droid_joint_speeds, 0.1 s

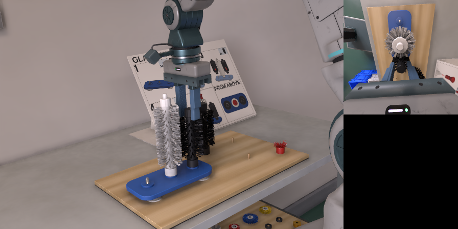R joints 1 22 7 106 -3 52 -98, 539 37 171, 1 0 -100, 96 26 1, 33. Torso joints 512. Camera -234 418 434, 88 -38 -29, -42 -91 -7

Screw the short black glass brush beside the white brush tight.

[0.00, 0.01, 0.00, -0.01, 0.00, 0.00, -0.01, 0.75, 0.000]
